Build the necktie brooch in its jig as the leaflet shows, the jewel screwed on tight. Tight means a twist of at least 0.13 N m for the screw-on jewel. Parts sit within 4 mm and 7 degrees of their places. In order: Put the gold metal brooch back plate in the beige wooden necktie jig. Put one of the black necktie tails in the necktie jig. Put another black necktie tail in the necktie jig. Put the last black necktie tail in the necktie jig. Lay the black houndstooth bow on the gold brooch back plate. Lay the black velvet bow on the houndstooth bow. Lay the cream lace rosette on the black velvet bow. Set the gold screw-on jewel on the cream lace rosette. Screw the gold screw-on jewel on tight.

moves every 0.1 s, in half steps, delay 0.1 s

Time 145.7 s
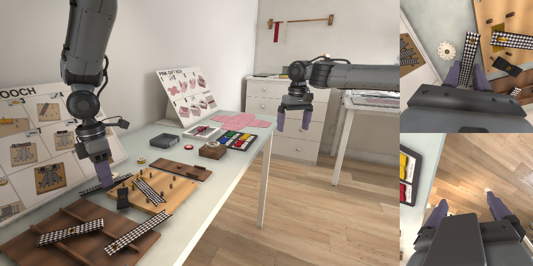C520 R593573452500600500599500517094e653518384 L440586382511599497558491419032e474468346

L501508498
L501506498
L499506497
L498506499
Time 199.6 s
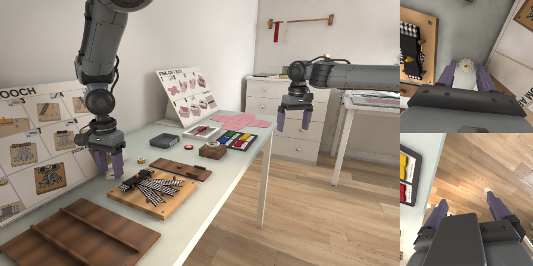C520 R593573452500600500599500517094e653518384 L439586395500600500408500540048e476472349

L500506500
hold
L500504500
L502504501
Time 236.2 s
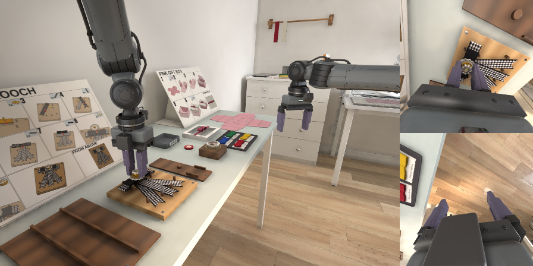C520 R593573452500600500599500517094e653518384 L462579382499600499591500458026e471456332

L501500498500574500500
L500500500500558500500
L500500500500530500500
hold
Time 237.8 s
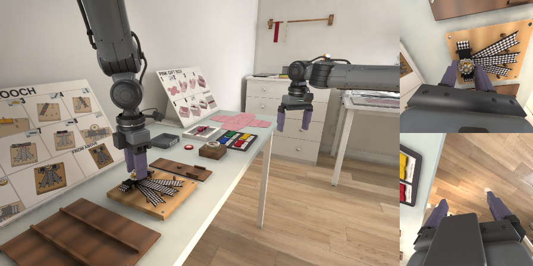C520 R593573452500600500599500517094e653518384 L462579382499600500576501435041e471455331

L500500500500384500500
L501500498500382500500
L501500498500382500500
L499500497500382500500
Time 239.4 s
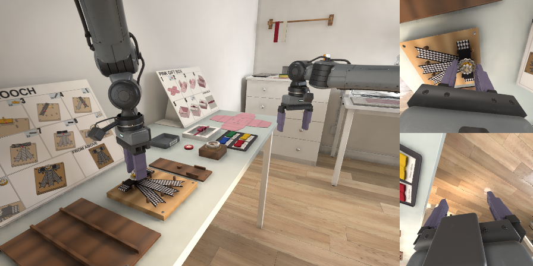C520 R593573452500600500599500517094e653518384 L462579382501600500434501575041e471457330

hold
L502500501500500500495
hold
L500500500500500500495
L500500500500500500495
hold
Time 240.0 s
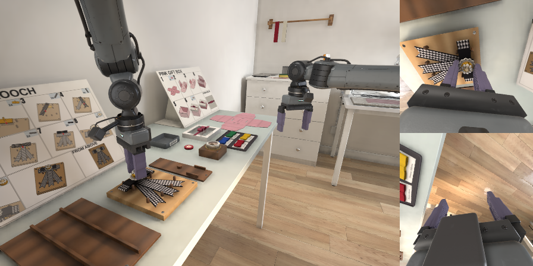C520 R593573452500600500599500517094e653518384 L462579382501600500434501575036e471457330

hold
L500500500500500500495
hold
L500500500500500500495
hold
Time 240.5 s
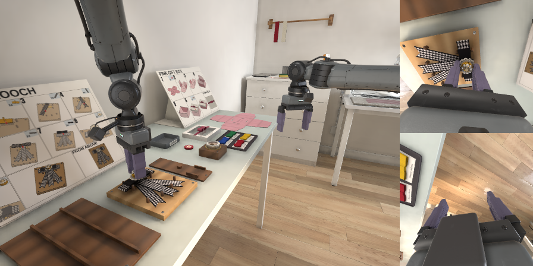C520 R593573452500600500599500517094e653518384 L462579382501600500434501575026e471457330

L500500500500500500495
hold
L500500500500500500495
L500500500500500500504
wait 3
L500500500500516500500
L500500500500546500500
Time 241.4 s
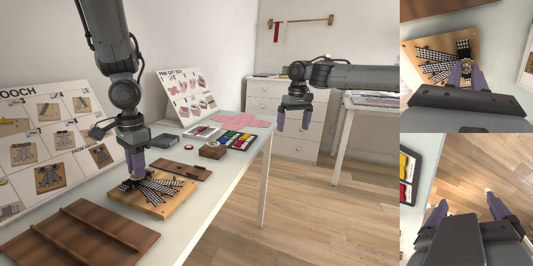C520 R593573452500600500599500517094e653518384 L462579382501600500435501576026e471457330

L500500500500570500500
L500500500500578500500
L498500499500578500500
L498500499500578500500
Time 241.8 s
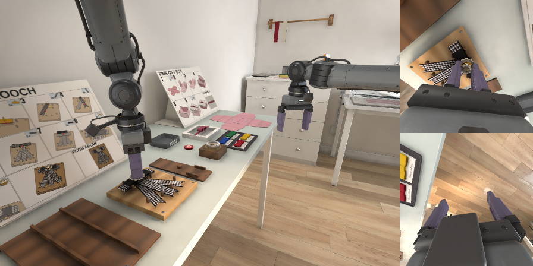C520 R593573452500600500599500517094e653518384 L462579382501600499481501598026e471457331

L500500500500578500500
L500500500500578500500
L500500500500578500500
L500500500500578500500
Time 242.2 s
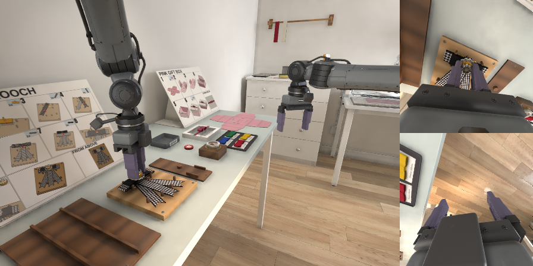C520 R593573452500600500599500517094e653518384 L462579382500600499540501592026e471457331

L500500500500578500500
L500500500500580500500
L500500500500580500500
L500500500501578498500
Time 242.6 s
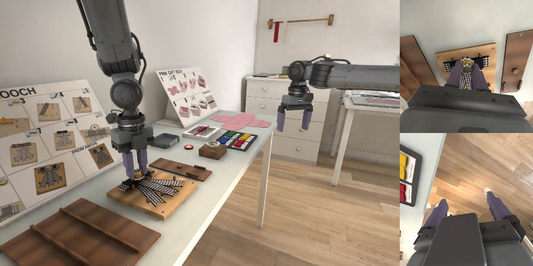C520 R593573452500600500599500517094e653518384 L462579382499600498585501553026e471457331

L500500500501578498500
L500500500500578500500
L500500500500578500500
L500500500500578500500
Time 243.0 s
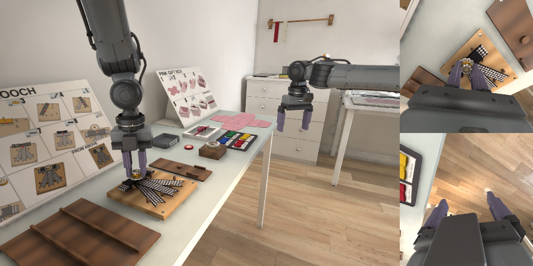C520 R593573452500600500599500517094e653518384 L462579382499600499599501489026e471456331

L500500500500578500500
L501500503500578500500
L501500503498580499500
L500500500500564500500
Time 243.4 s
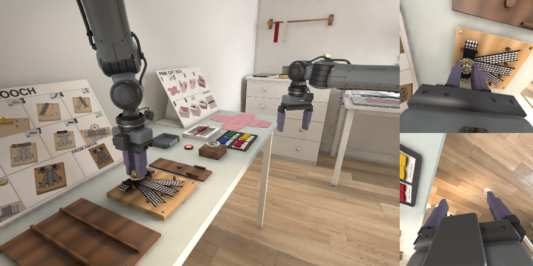C520 R593573452500600500599500517094e653518384 L462579382499600500581501441026e471456331

L500500500501532498500
hold
hold
L500500500500500500515
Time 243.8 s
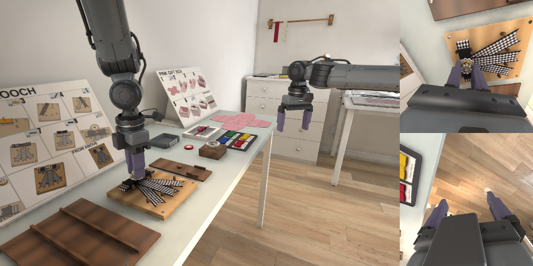C520 R593573452500600500599500517094e653518384 L462579382499600500566500425026e471455331

hold
hold
hold
hold
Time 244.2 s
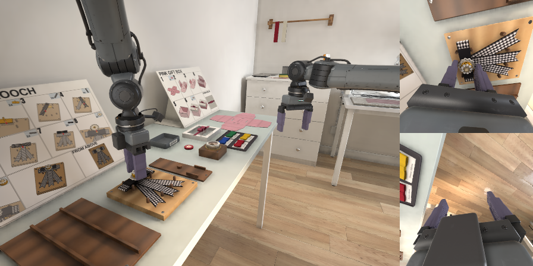C520 R593573452500600500599500517094e653518384 L462579382499600500566500425041e471455331

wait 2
L500500500500478500500
L500500500500430500500
L500500500500396500500
L501500498500384500500
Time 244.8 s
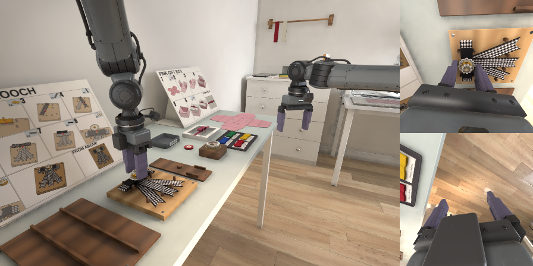C520 R593573452500600500599500517094e653518384 L461579382499600500587500451041e471456331

L501500498500382500500
L502500501500382500500
L500500500499382502500
L500500500499380502500
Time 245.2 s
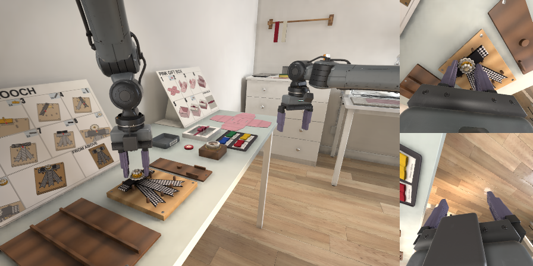C520 R593573452500600500599500517094e653518384 L462579382499600499588501548041e471457331

L500500500500382500500
L500500500500382500500
L500500500500382500500
L501500498500382500500
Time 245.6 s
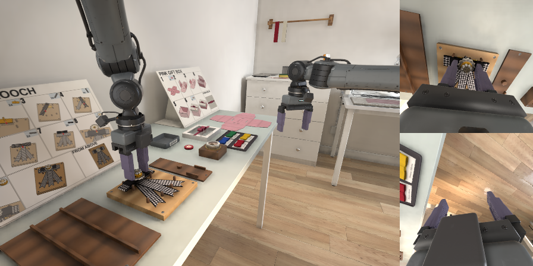C520 R593573452500600500599500517094e653518384 L462579382500600499528501596041e471457330

L501500498500382500500
L499500497500382500500
L499500502500404500500
L499500502500452500500
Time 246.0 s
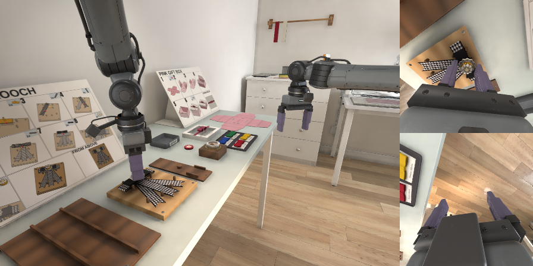C520 R593573452500600500599500517094e653518384 L462579382501600500444501583041e471458330

hold
hold
L501500498500500500500
hold
hold
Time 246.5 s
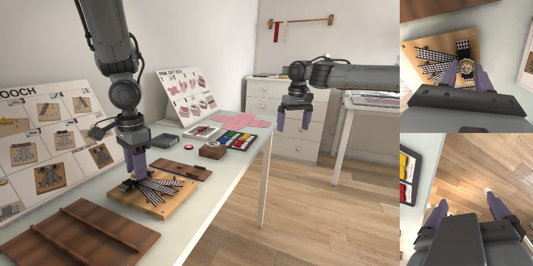C520 R593573452500600500599500517094e653518384 L462579382501600500434501575041e471458330

hold
L500500500500500500495
hold
L500500500500500500495
hold
L500500500500500500495
hold
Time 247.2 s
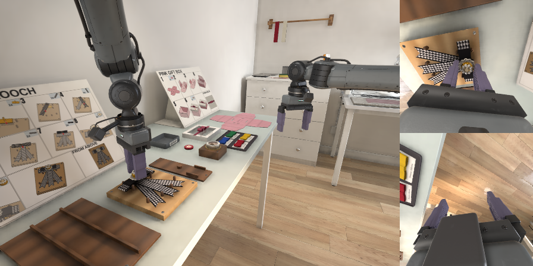C520 R593573452500600500599500517094e653518384 L462579382501600500434501575036e471458330

hold
L500500500500500500495
hold
L500500500500500500495
hold
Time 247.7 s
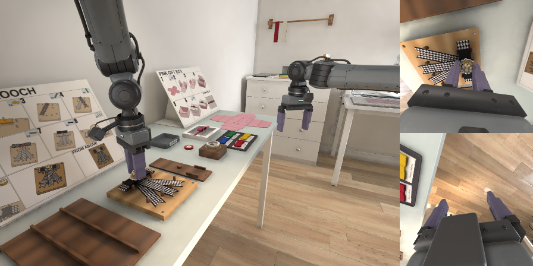C520 R593573452500600500599500517094e653518384 L462579382501600500434501575026e471458330

L500500500500500500495
hold
L500500500500500500495
L500500500500500500504
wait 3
L500500500500516500500
L500500500500546500500
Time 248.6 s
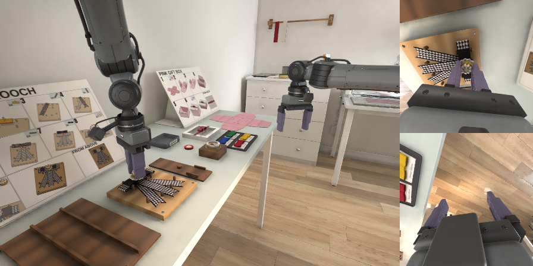C520 R593573452500600500599500517094e653518384 L462579382501600500435501576026e471458330

L500500500500570500500
L500500500500578500500
L500500500500578500500
L500500500500578500500
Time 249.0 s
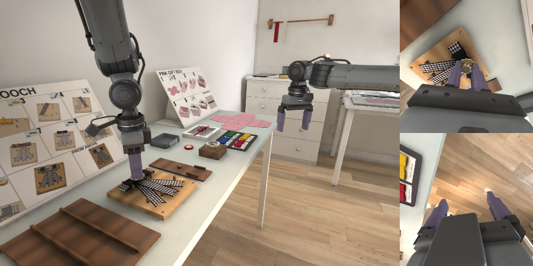C520 R593573452500600500599500517094e653518384 L462579382501600499482501598026e471457330

L500500500500578500500
L500500500500578500500
L500500500500578500500
L500500500500580500500
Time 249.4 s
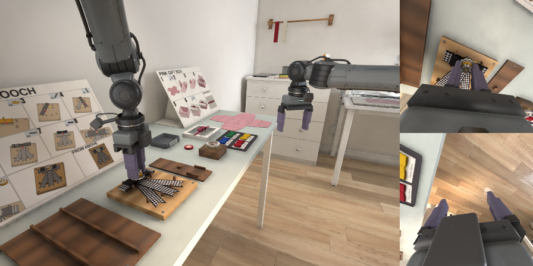C520 R593573452500600500599500517094e653518384 L462579382500600499540501592026e471457330

L500500500500578500500
L500500500500578500500
L500500500500578500500
L500500500500578500500
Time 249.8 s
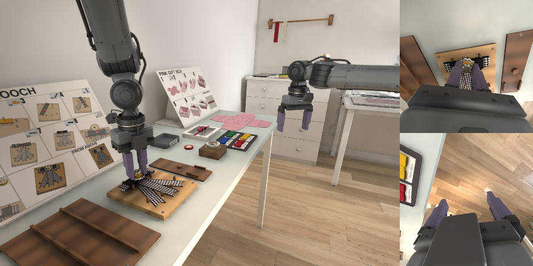C520 R593573452500600500599500517094e653518384 L462579382499600499585501553026e471457331

L500500500500578500500
L502500501500578500500
L502500501500580500500
L500500500499580497500
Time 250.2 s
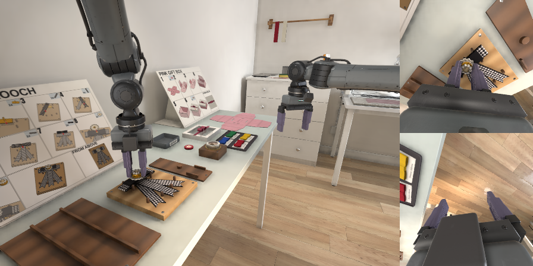C520 R593573452500600500599500517094e653518384 L462579382499600500599501489026e471456331

L500500500499578497500
L502500501500578500500
L503500499500578500500
L503500499500564500500
